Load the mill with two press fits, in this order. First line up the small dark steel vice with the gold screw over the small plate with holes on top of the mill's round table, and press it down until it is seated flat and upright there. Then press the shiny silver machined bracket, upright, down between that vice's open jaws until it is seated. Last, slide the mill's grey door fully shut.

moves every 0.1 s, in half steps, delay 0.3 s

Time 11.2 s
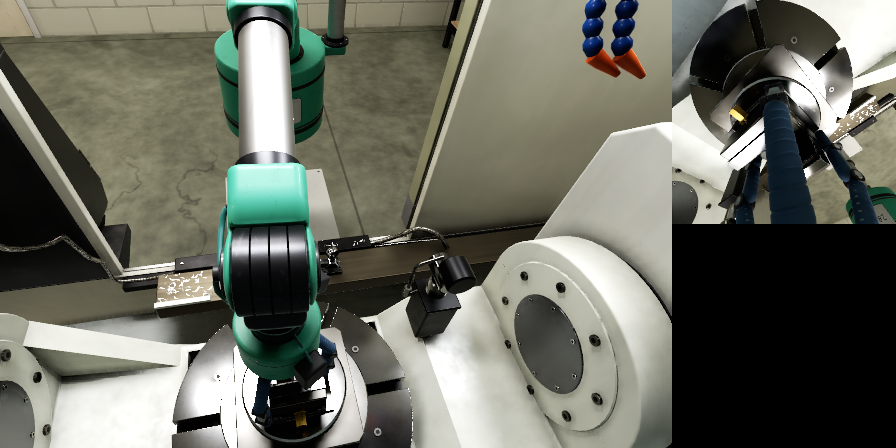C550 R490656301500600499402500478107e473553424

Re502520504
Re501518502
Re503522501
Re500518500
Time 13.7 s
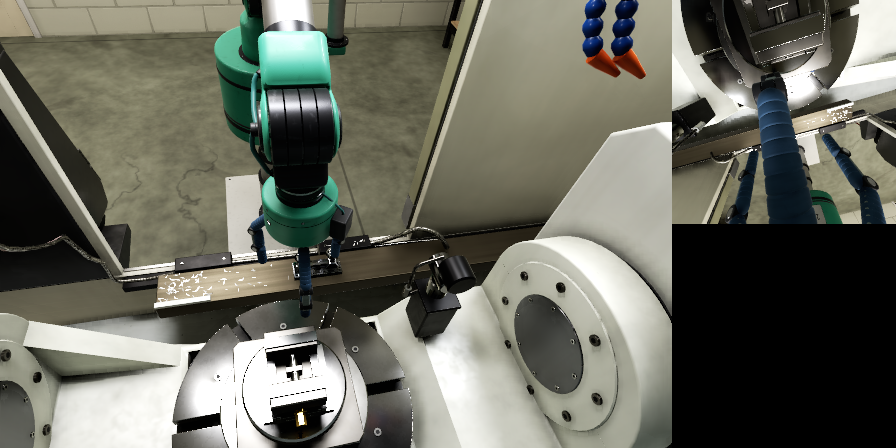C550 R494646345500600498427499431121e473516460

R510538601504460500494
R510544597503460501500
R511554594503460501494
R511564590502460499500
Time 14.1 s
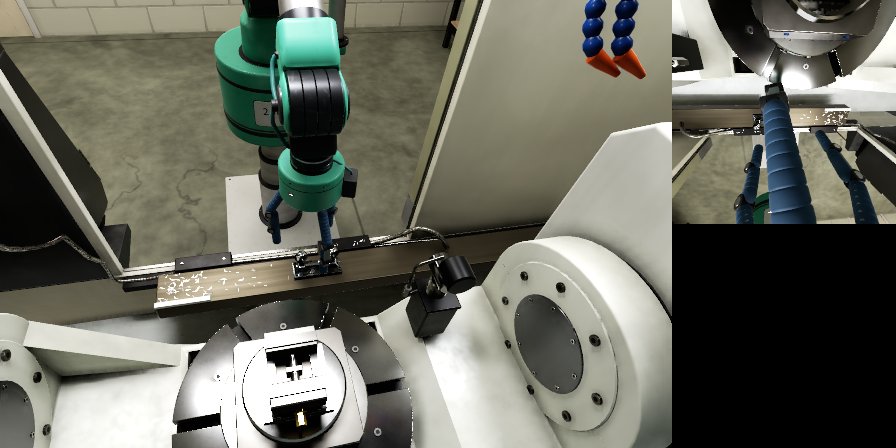C550 R496652367500600499450499413101e474509472

R509574582502460499500
R509580575500460500500
R508588565500460500500
R506592557502462499500
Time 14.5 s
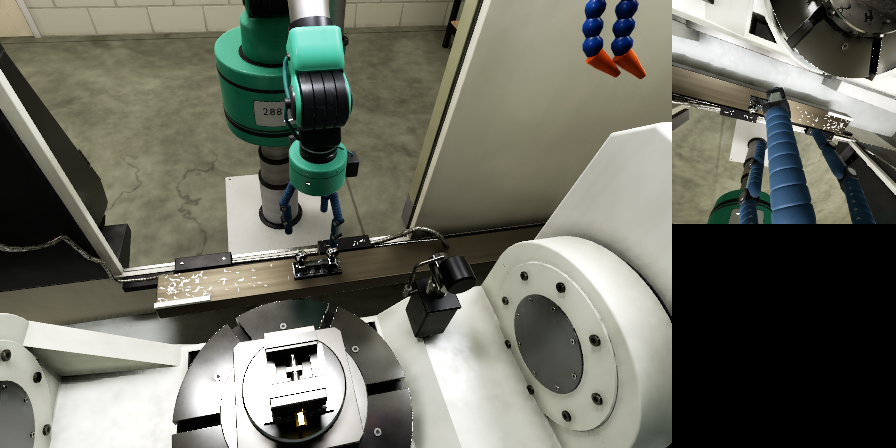C550 R499665385500600499478499403095e475508479

R507596548502462499503
R506600537500460500500
R503602530500468500500
R503604525500484500497
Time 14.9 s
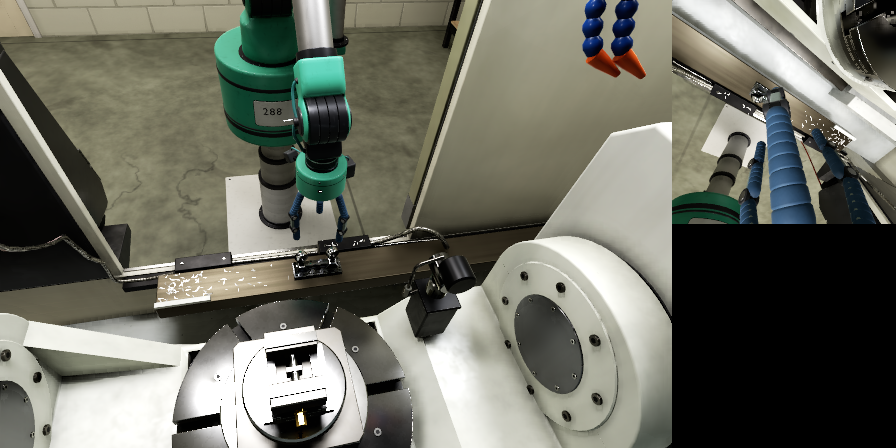C550 R500685397500600500506500400095e477513477

R502592519
R500568515
R501540506
hold
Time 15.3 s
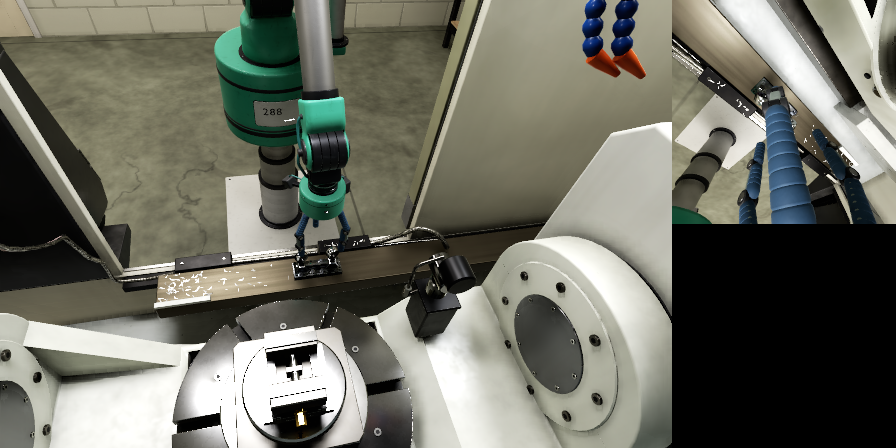C550 R501703402500600501521501402098e480521471

R499504503
hold
hold
hold
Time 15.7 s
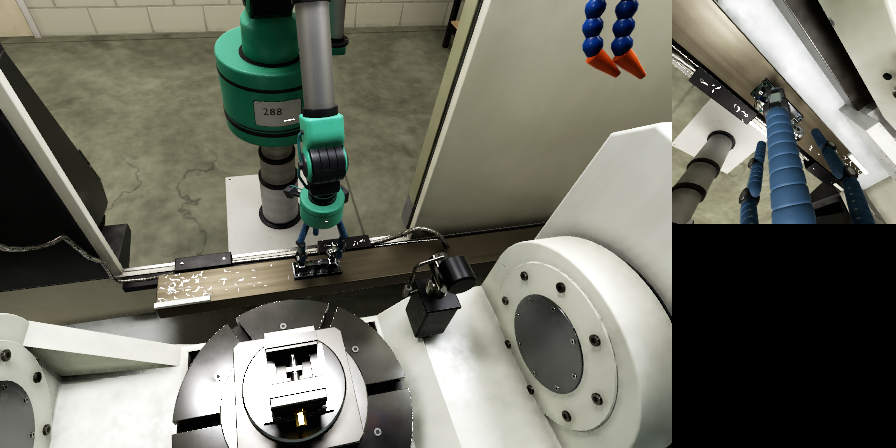C550 R501711404500600500521500402094e482527466

hold
R499516498
R498536496
R498564496
R499580498
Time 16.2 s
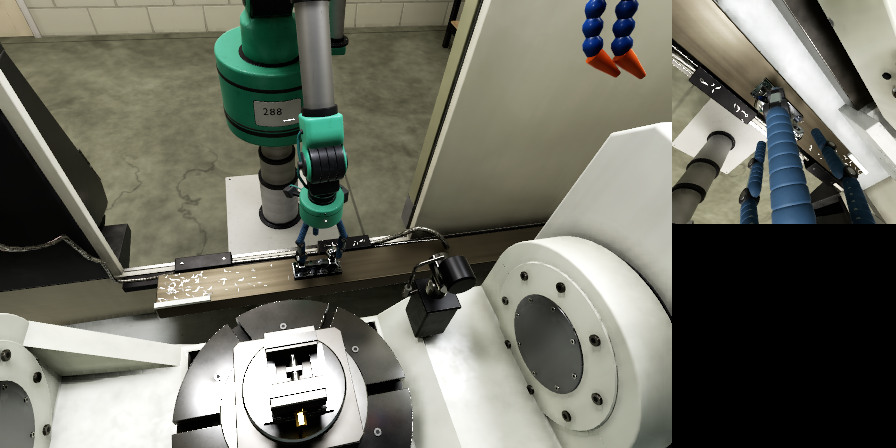C550 R501712404500600500521500402094e482528466

R500584500
R500574500
R500554500
R500536500
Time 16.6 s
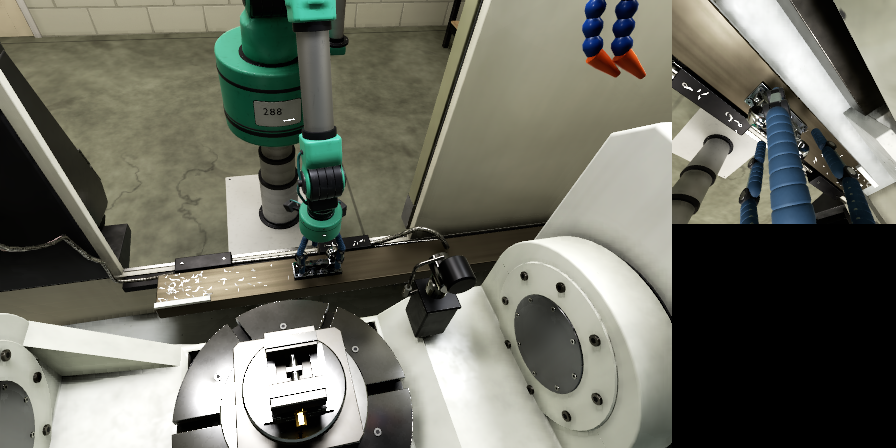C550 R501727403500600501521501402094e484539458

R500516500
hold
R500500500
R500500500500498500464
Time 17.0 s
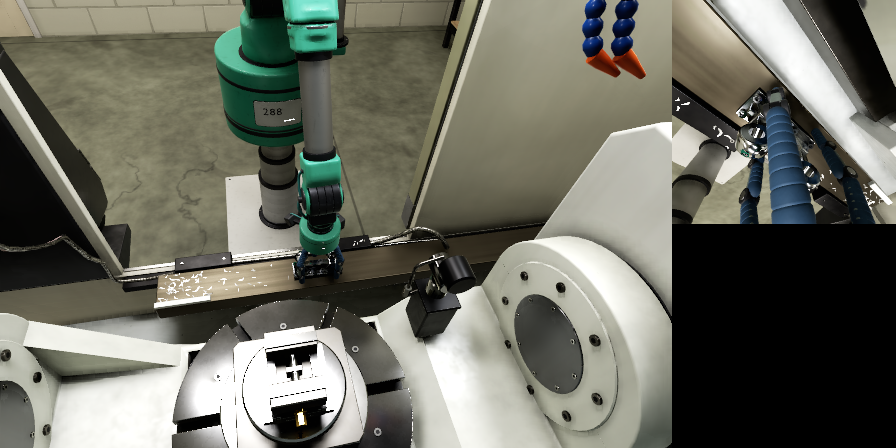C550 R501736403500600500521500402094e485546454

hold
hold
hold
hold
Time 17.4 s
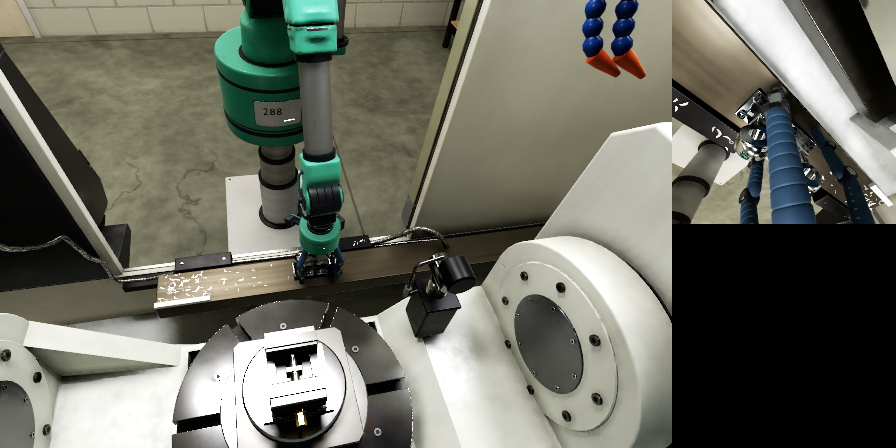C550 R501736403500600500521500402094e485546454

hold
hold
hold
hold
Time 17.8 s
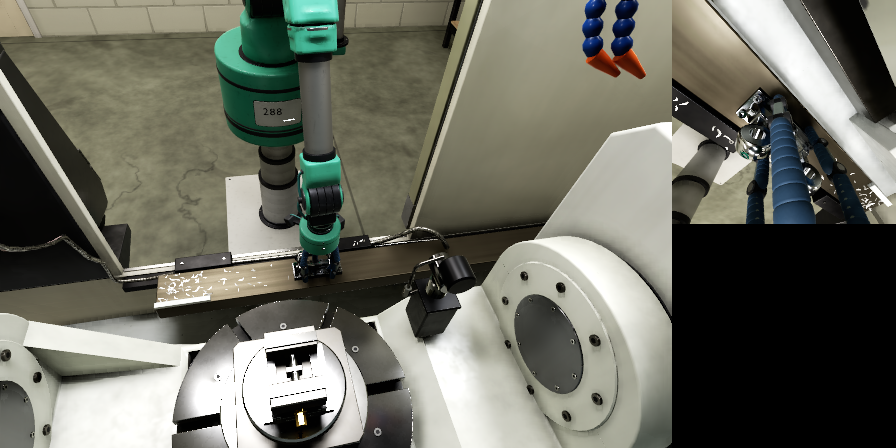C550 R501736403500600500521500402071e485546454

hold
R500486500
R500468500
R500440500
R500418500
R501398497
R499388498
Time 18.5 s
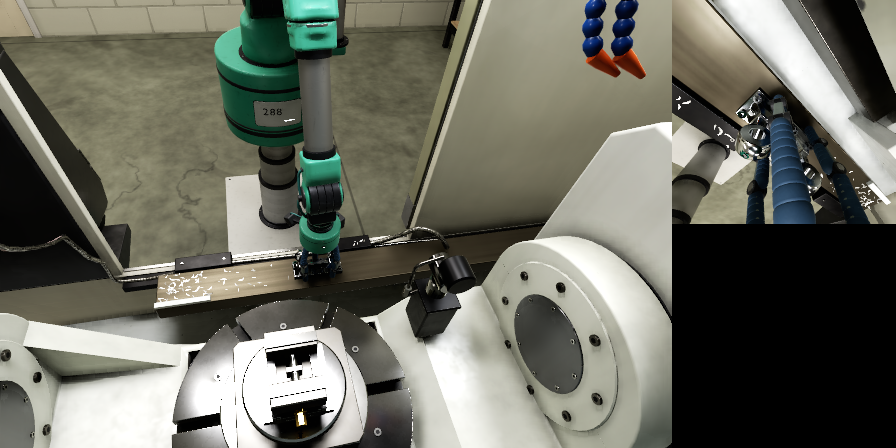C550 R501732403500600500521500402071e484541457

R499382494
R500382487
R501386478
R498388468
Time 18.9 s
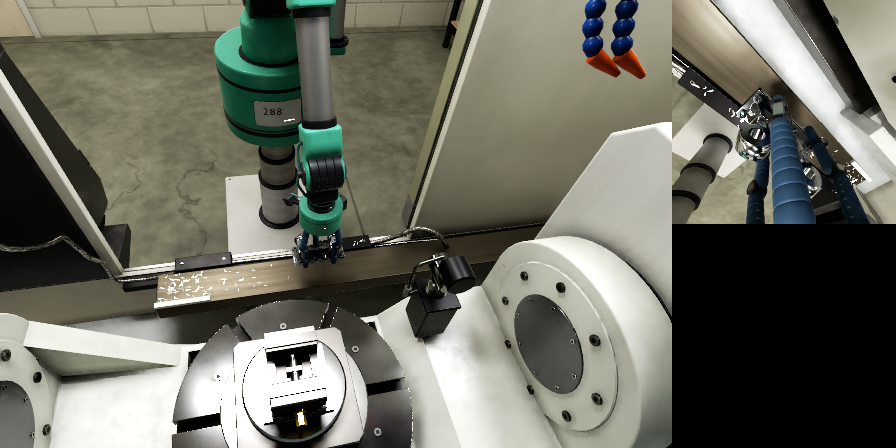C550 R501714403500600499521499402071e482530464

R496392458
R496394449
R496398438
R494402430
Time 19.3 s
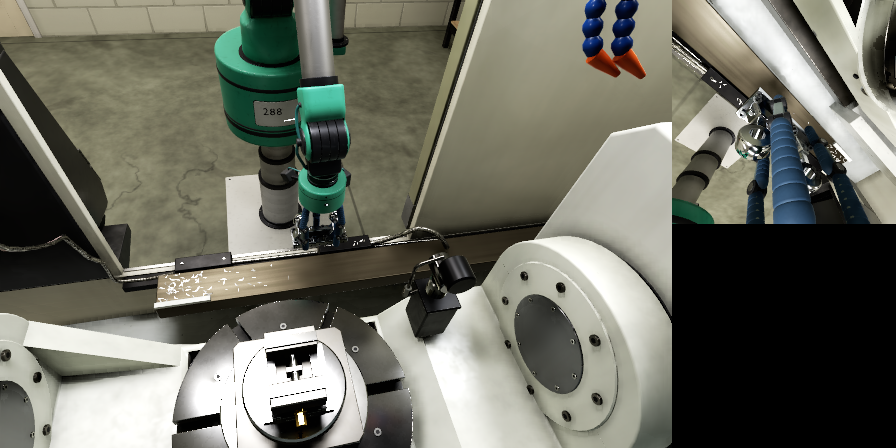C550 R501691399500600499521499402071e479516474

R493408424
R492416420
R492420416
R493424413
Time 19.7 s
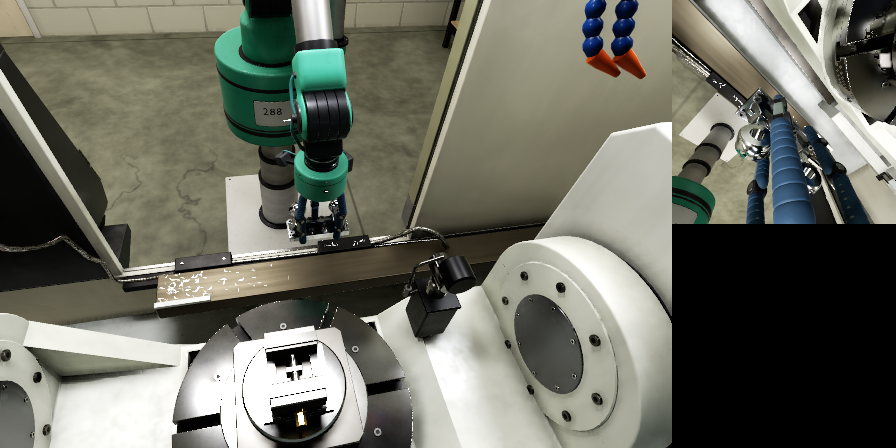C550 R499668385500600500521500402071e475508476

R493424413
R491426414
R490426412
R492428411
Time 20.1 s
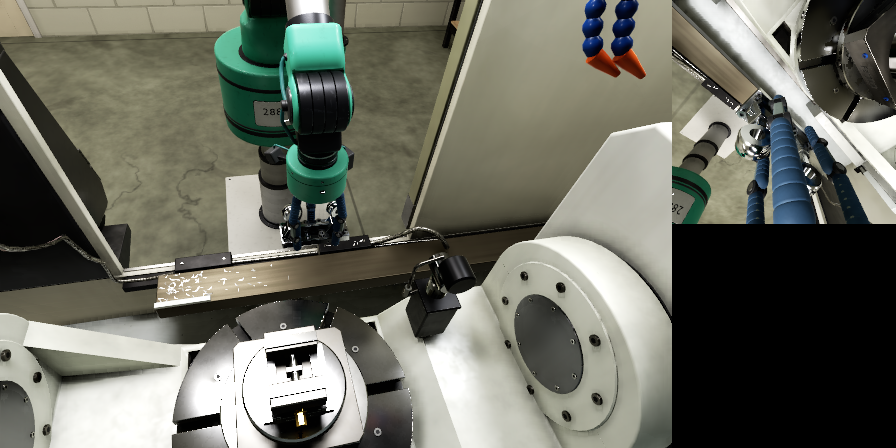C550 R498652368500600501521501402071e474509471

R493432409
R491438405
R492450398
R494462392
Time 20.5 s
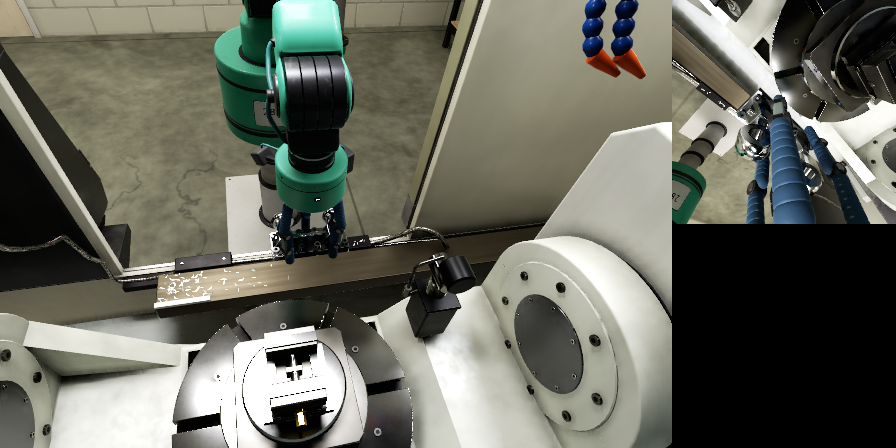C550 R496638349500600501521501402071e474512462

R498478391
R498486391
R498494395
R499496399
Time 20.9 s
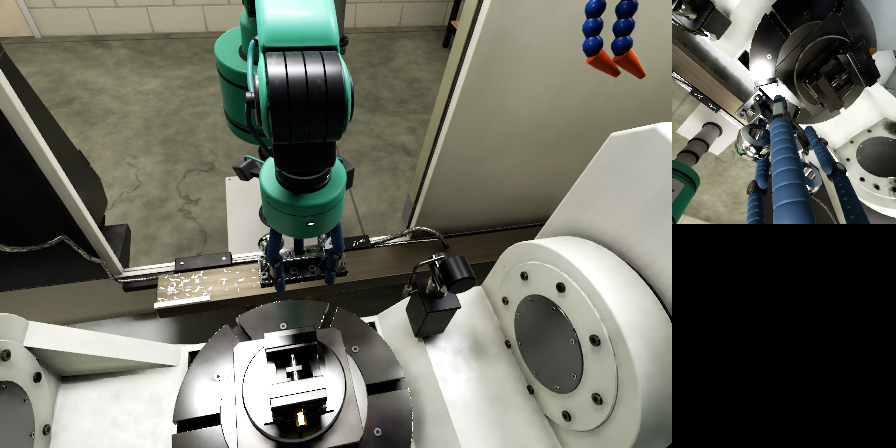C550 R495628328500600501521501402071e474523446

R500510414
R499526432
R498534459
R500530480
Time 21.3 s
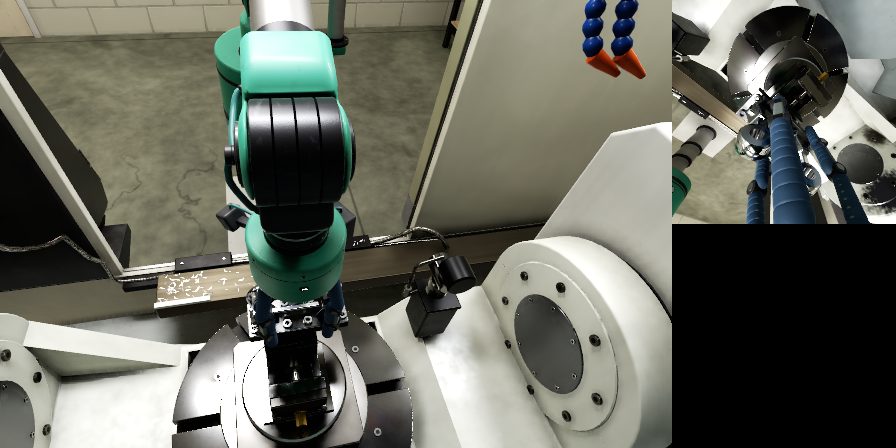C550 R494627306500600501521501402071e475542429

R501516497
hold
Re499526507
hold
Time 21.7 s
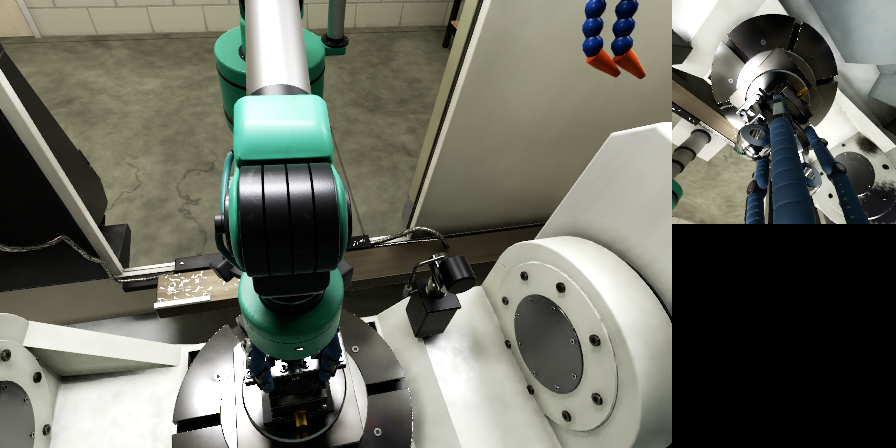C550 R494634299500600501521500402071e476550424

hold
hold
hold
R498498501
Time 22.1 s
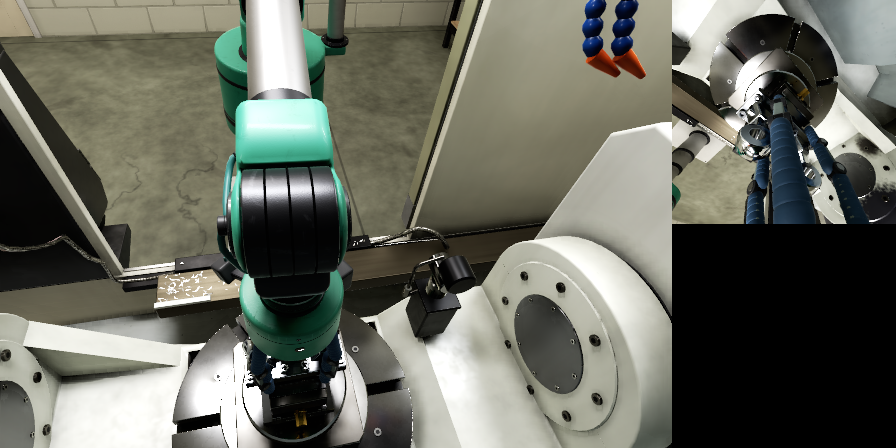C550 R494634299500600500521500402070e476551425

R496500502
R497502503
R499504503
R501504502
R500508500
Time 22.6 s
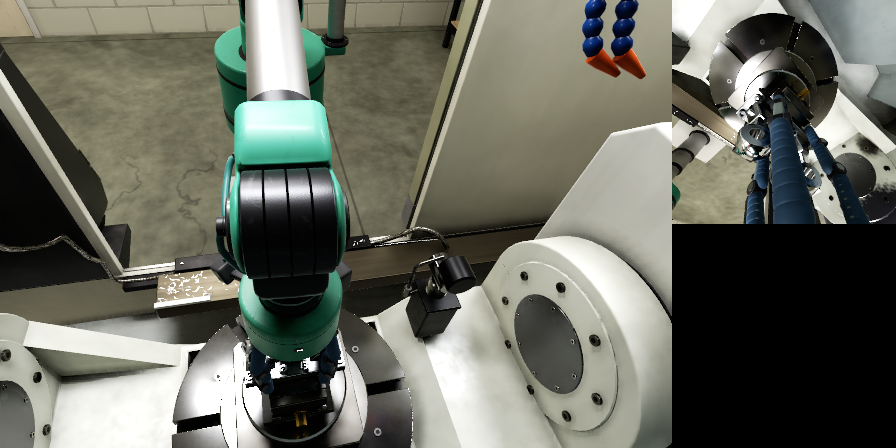C550 R494635299500600500521500402070e475551425

R499510503
R499510503
R499510503
R501514502
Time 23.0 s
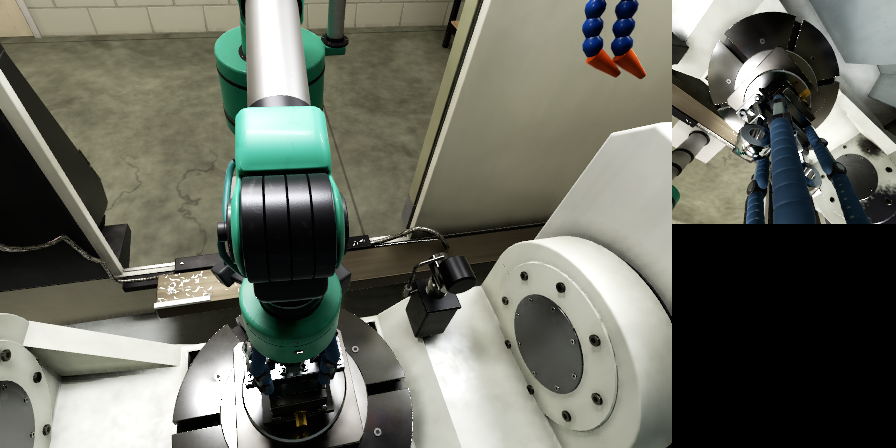C550 R494637299500600500521500402070e475551425

Re499522507
Re499522507
Re499516507
hold
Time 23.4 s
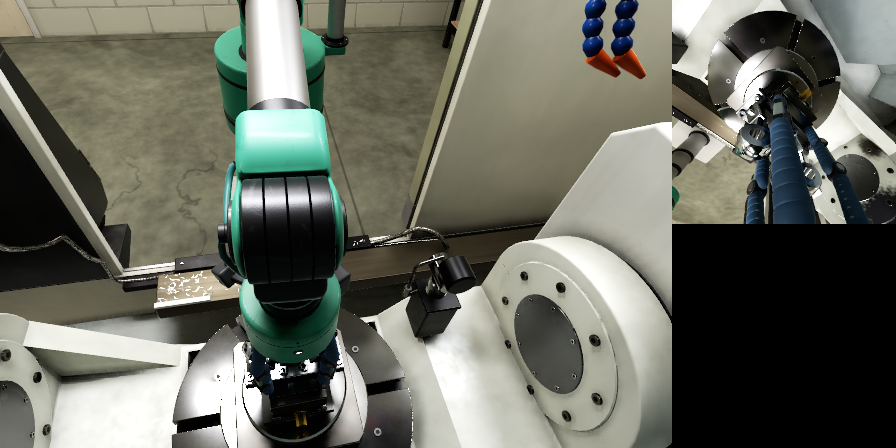C550 R494637299500600500521500402070e475552425

hold
R500512500499500498524
R500504500
R499492498
R500476500
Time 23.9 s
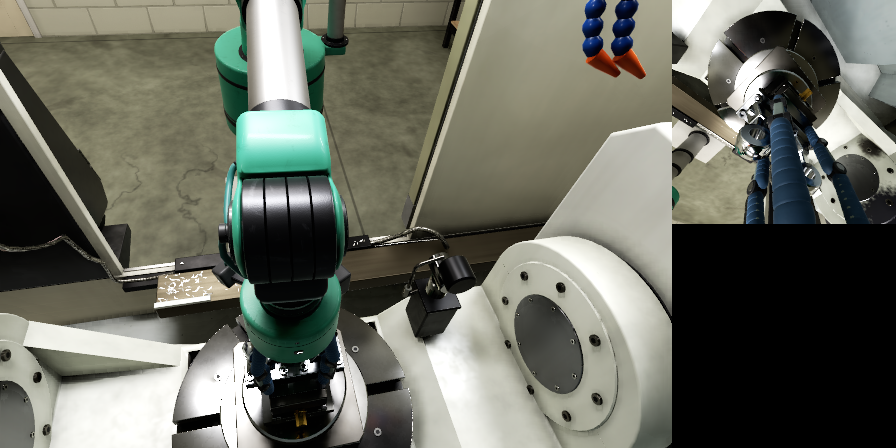C550 R494637299500600500521500402071e475554425

R499444503
R499422503
R498404501
R499396507
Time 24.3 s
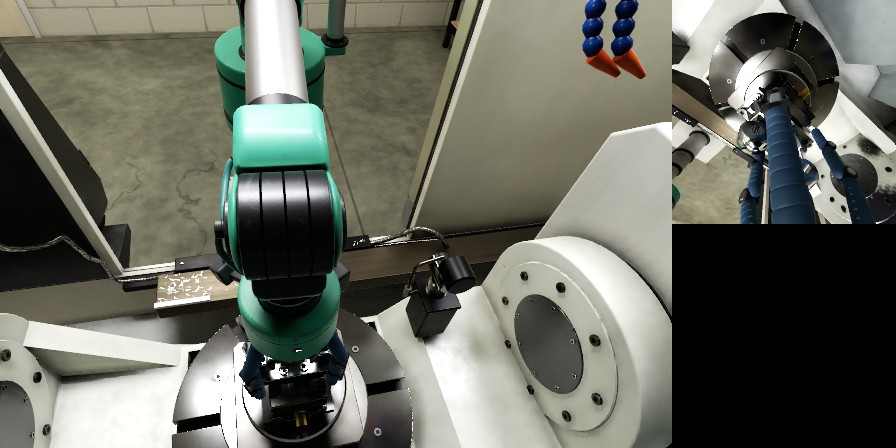C550 R494634299501600500521500402095e475553425

R504404531501504502500
R511422557501508502500
R517458580500512500500
R520490590502516499500
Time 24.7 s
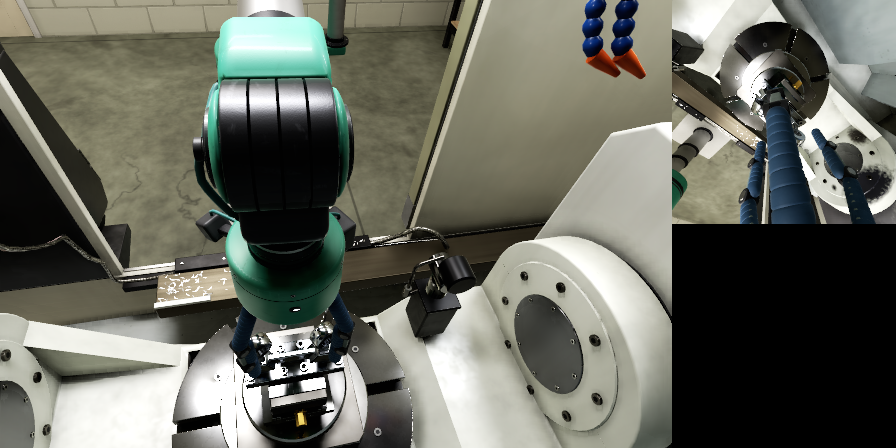C550 R494613302501600499520499402095e475544429

R520510601502518499500
R523508606503520501500
R523508611503520501500
R525510610502522499497
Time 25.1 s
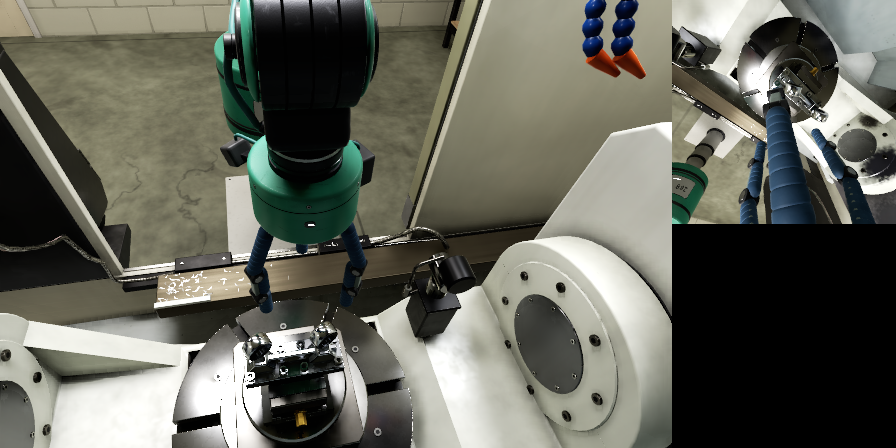C550 R498609319501600499510499400095e475524446

R524514608502522499500
R525510610502520499488
R524514608503520501500
R521518607503520501483
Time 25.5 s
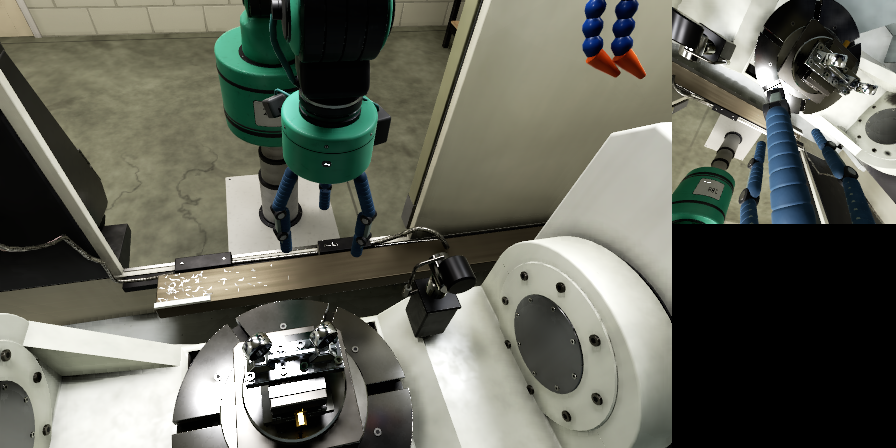C550 R503611342500600499494499400095e475510465

R524520608503520501500
R526524607502520499491
R525530605502520499500
R522532604503518501491
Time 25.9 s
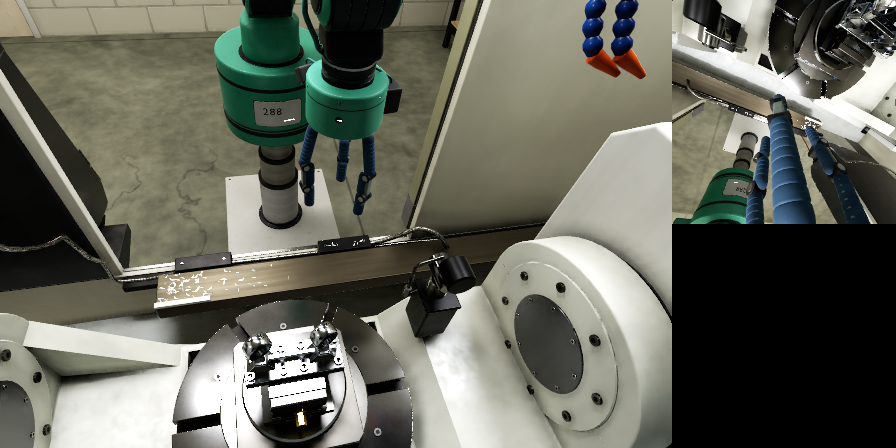C550 R507615365500600498480498402073e475501483

R521534603503516501500
R521538603501516502491
R523540602501518502500
R525544601501518502491
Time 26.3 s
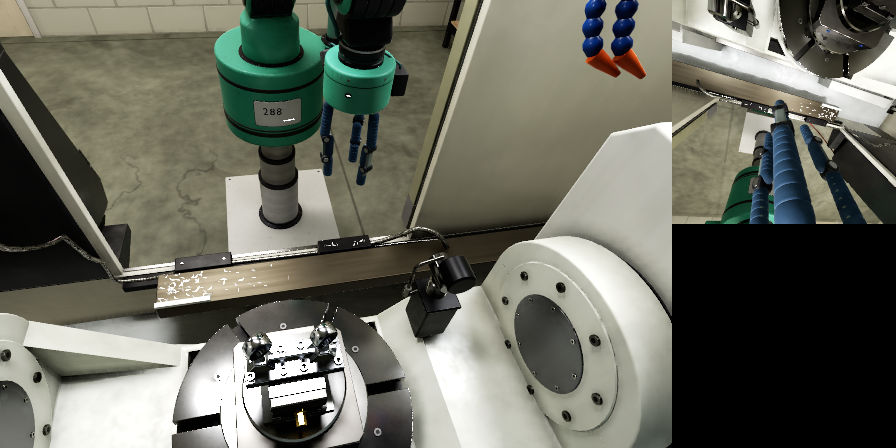C550 R512622387499600499467498406054e474496498

R523548597503518501500
R521550598502516499491
R522550600500516500500
R522548600501518502491
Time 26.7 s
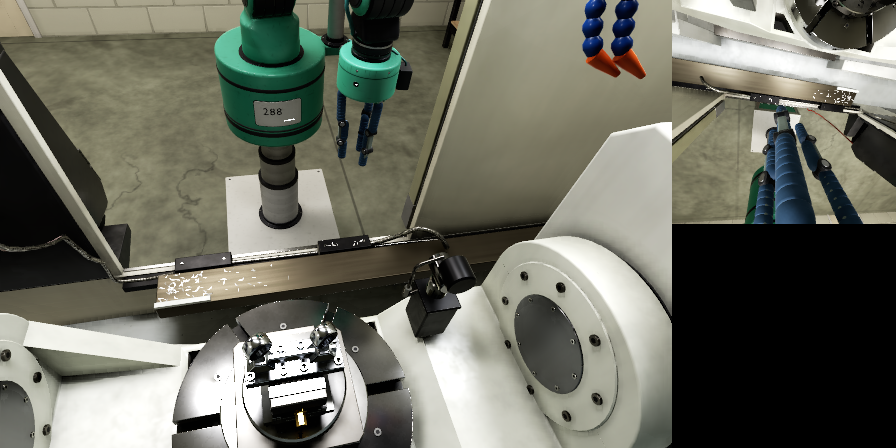C550 R517631408497600498455497411036e474493510

R522548600501518502500
R521548598500516500495
R521548598500516500500
R521548598502518499500
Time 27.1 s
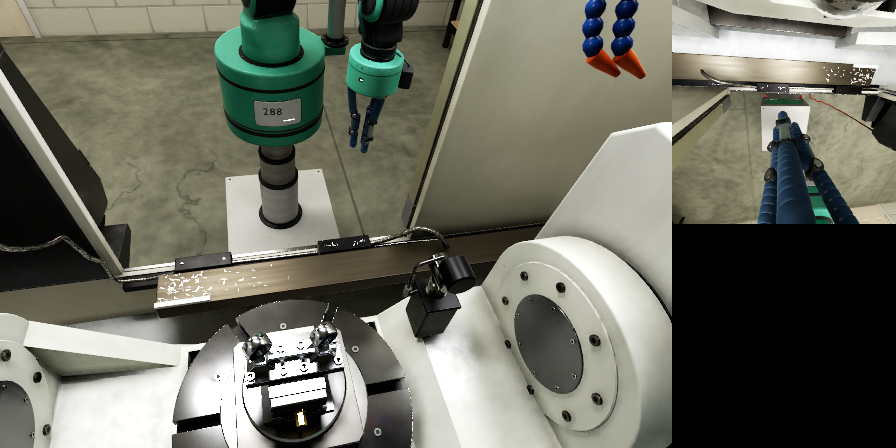C550 R521640426496600498445496416017e473493517

R523548597503518501500
R522548600501516502500
R528546599500516500500
R537542598502518499500
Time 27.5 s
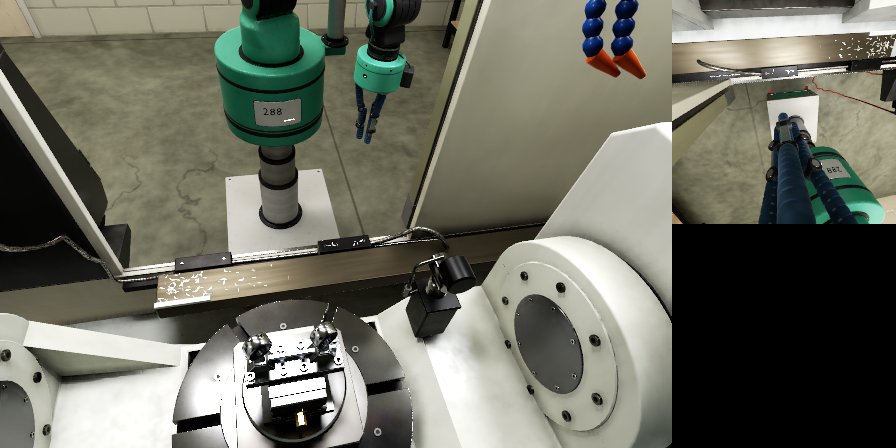C550 R526652449494600498434495425012e472493526

R546536598502520499500
R555528596500520500500
R564520590496524502500
R572512583494532501500
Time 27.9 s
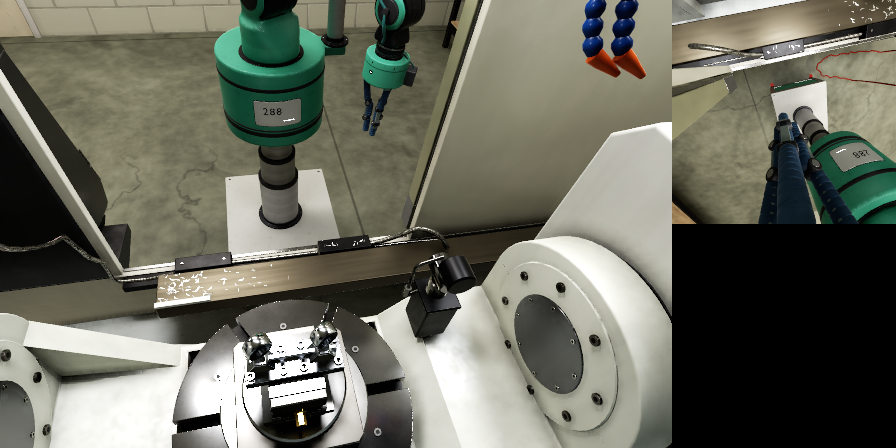C550 R533661469493600497425493434012e474494531

R580504577492536502500
R585496573492538502500
R588492565492536502500
R588490556494534501500
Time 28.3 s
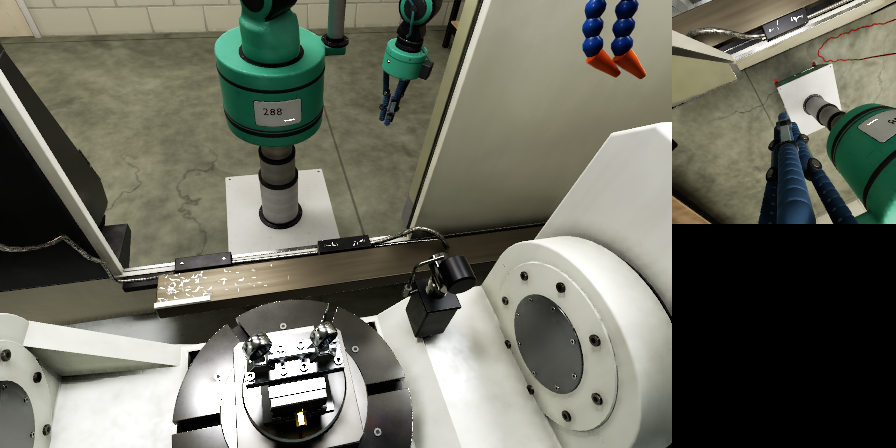C550 R547664487489599493413487452012e480496533

R571488544496526500500
R553492528497520499500
R529494515
R511496506500504500500
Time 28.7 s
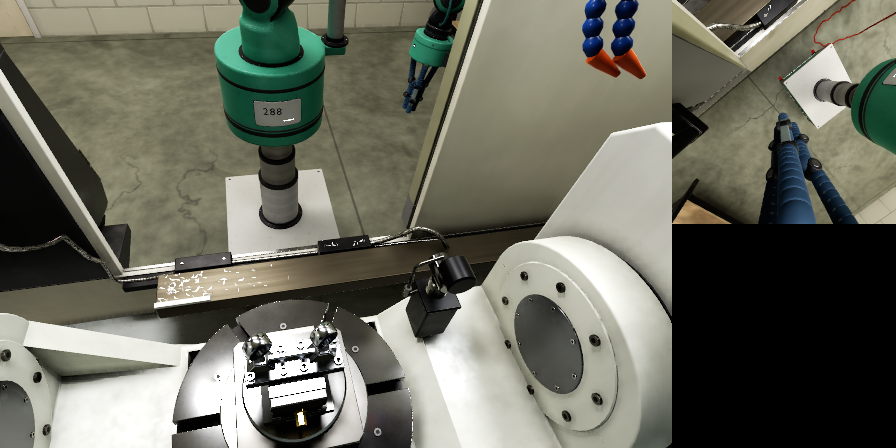C550 R564662499485598489405483474012e490498535

hold
Re542454485
hold
R500500500
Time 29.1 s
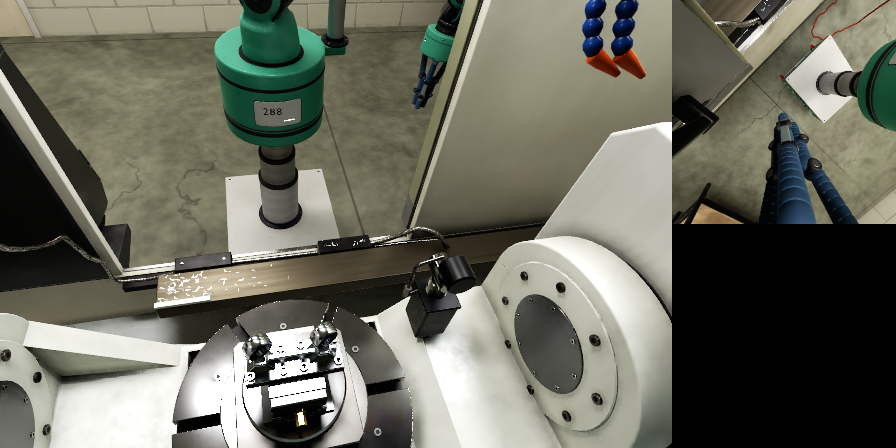C550 R568661501484598489404482479012e493498535

hold
R515498504
R536496507499500503500
R568490513
R592486517499500507500
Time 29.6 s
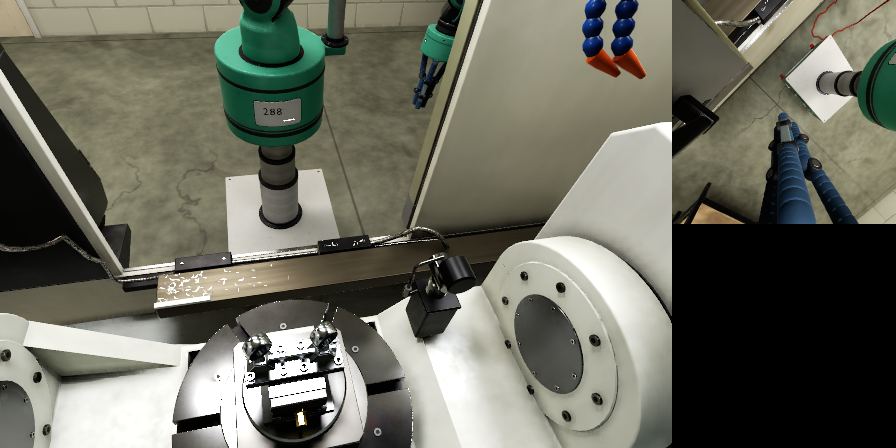C550 R568661501485598489404483479012e493498535

R605476517495500509500
R609470511491498513500
R601462495489498514500
R594458474488498512500
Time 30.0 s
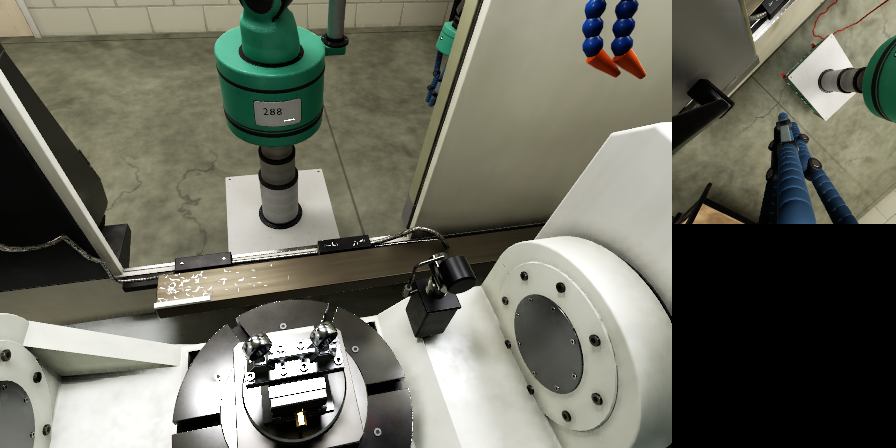C550 R583659504481597488405479479012e507502534

R575466443485496511500
R546472415485496509500
R514484416487496506500
R488490437492496502500
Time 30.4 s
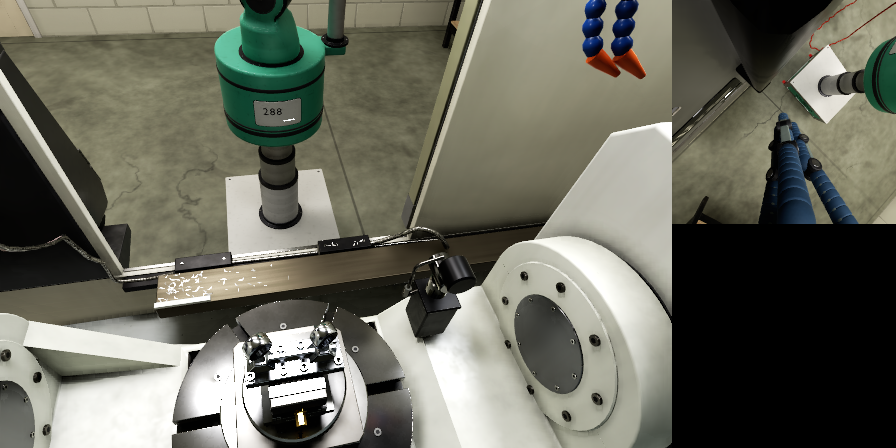C550 R604651502472594480407468480012e524507534

R471494467494498501500
R465496481496498502500
R454500486496498506500
R427500481495500513500
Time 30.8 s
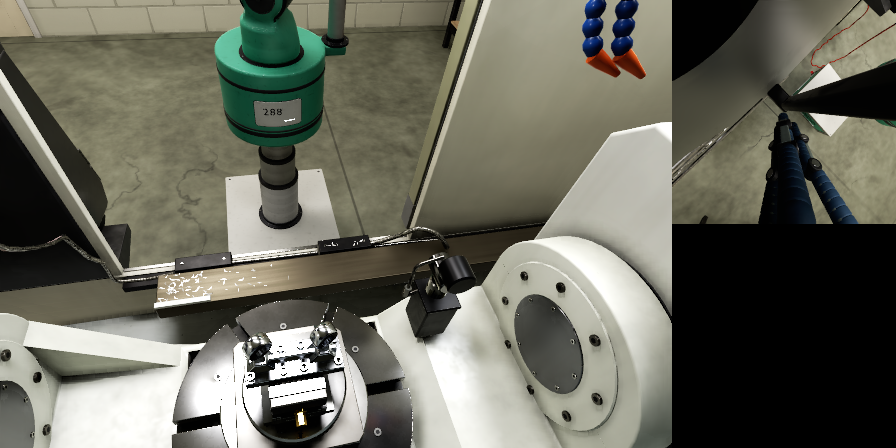C550 R606648487469591473409463480012e526508530

R395502469495500522500
R369504464493500528500
R359504462492498530500
R359504462491498533500
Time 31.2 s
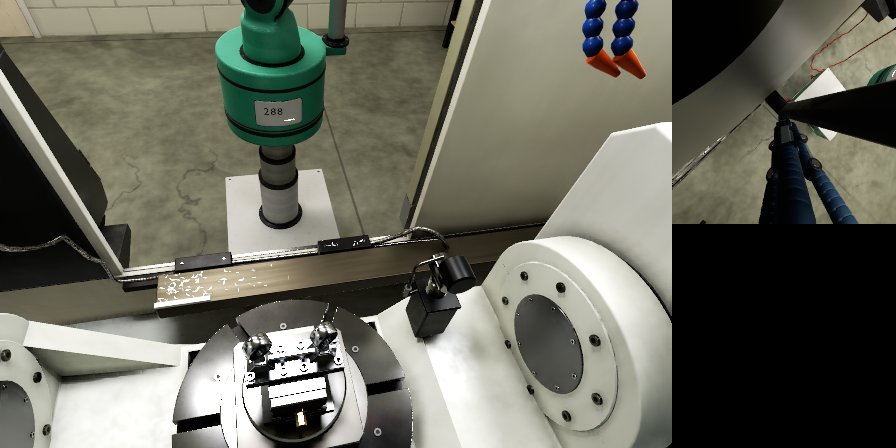C550 R599648486466590472410460481011e522506530

R366504463493498532500
R372502467494498529500
R374502470494498525500
R373502469494498525500
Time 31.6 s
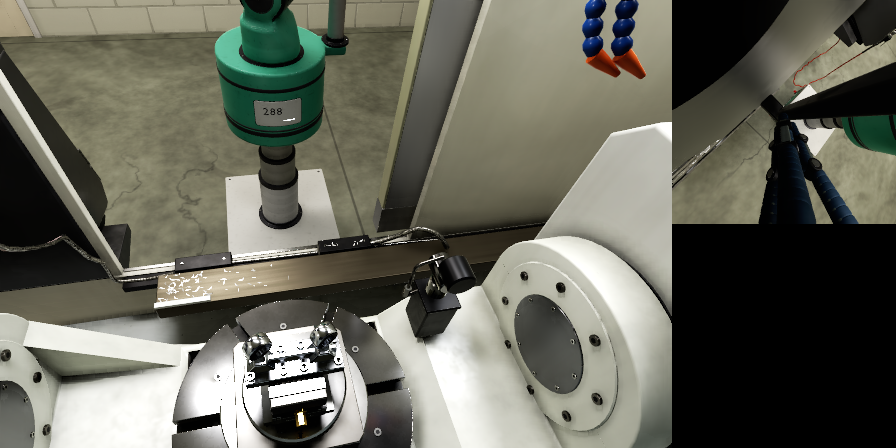C550 R574649480451581468419444483011e517505529

R370502468495500518500
R367500465e437486498
R365500466498498505500
R366500468
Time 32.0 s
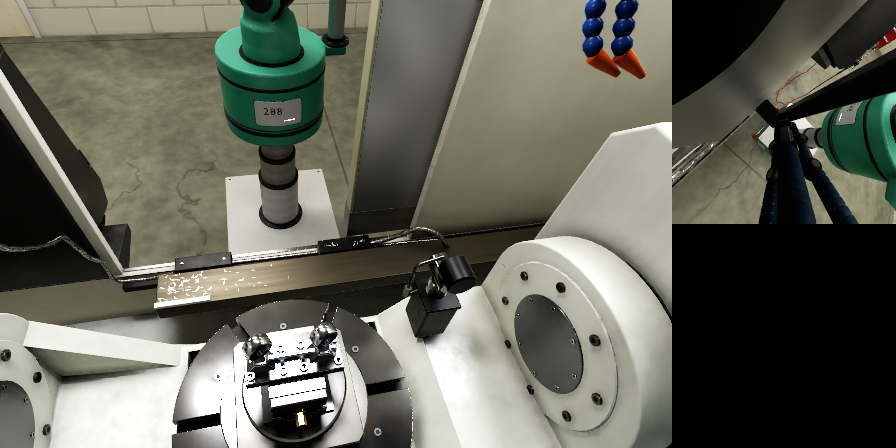C550 R554649476440572465428433484011e513504528

R370502468
R369504470
R366504472
R366504472
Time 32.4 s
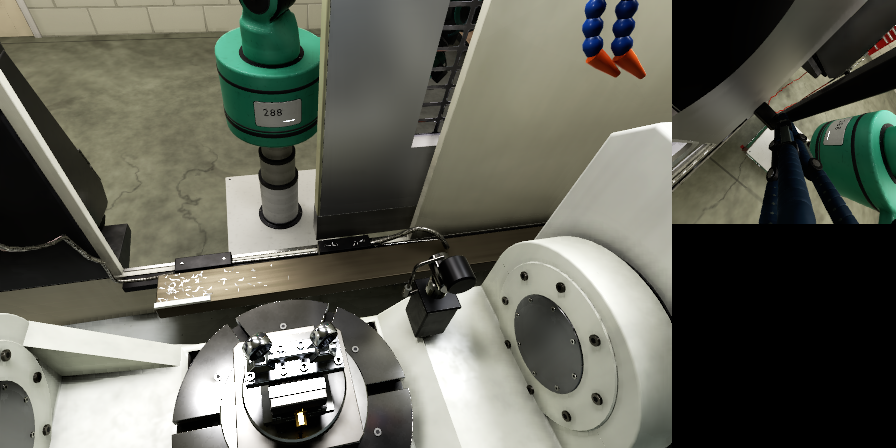C550 R527649469438570464429431485010e495499529

R367502476
R370502477
R371502478499500503500
R371502478
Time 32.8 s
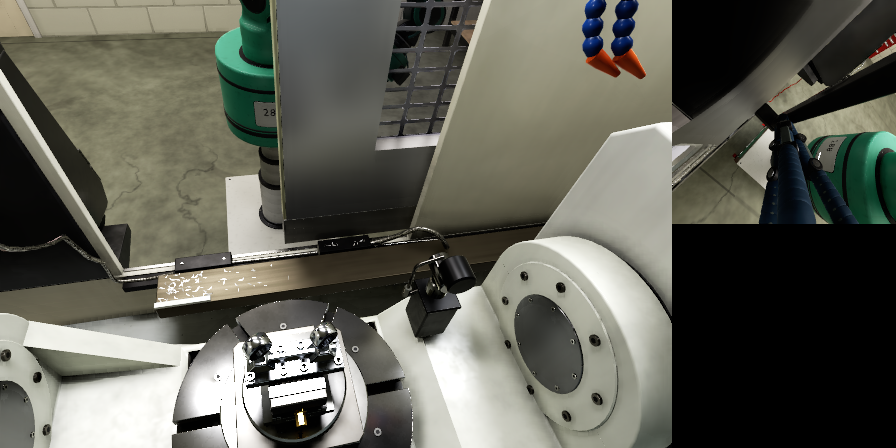C550 R506649464439570464430430485010e484496530

R371502478
R371500478498502505500
R373500478
R374500479
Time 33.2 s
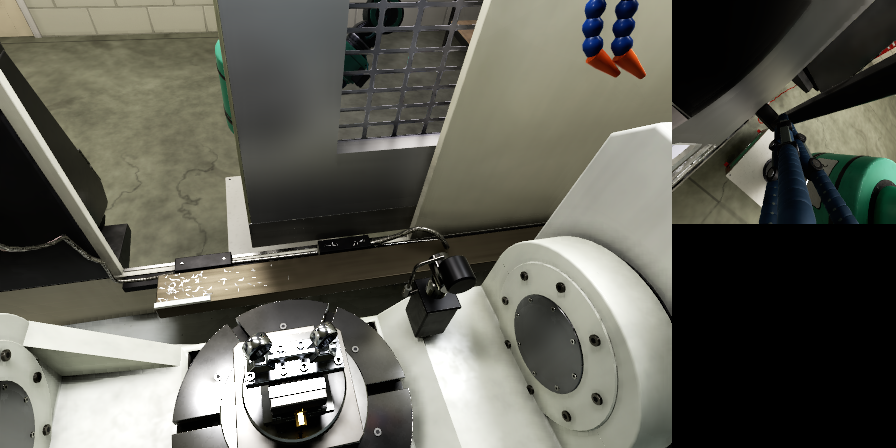C550 R479649458439570463430431484010e468493536

R376498480
R382498482
R386498482
R389498483
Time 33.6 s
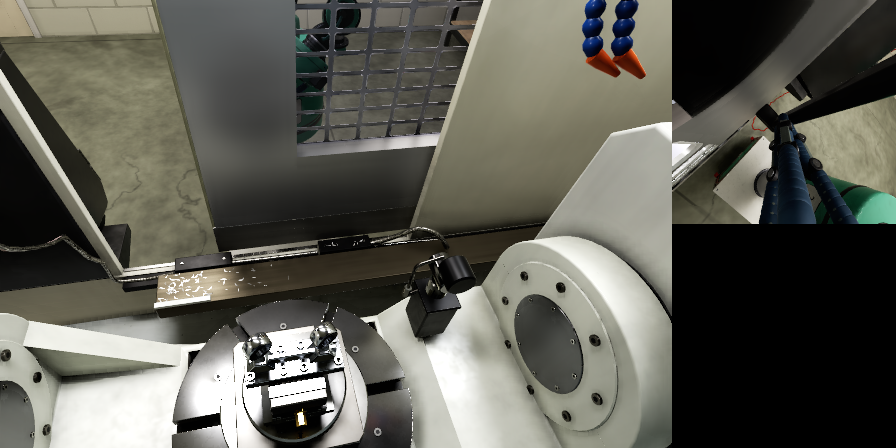C550 R456650453439570462430431484010e460493542

R391498484
R391498484
R393498484497502503500
R391498484
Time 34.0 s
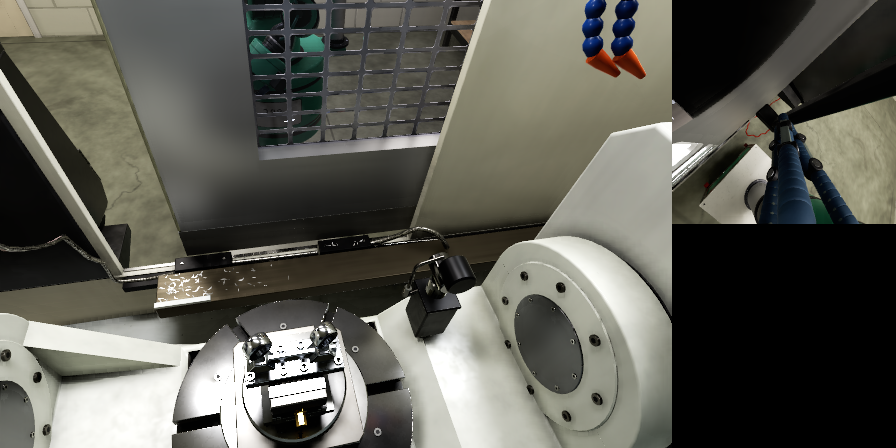C550 R437650449439570462430430484010e457493546

R391498484
R391498484
R396498484
R413498488
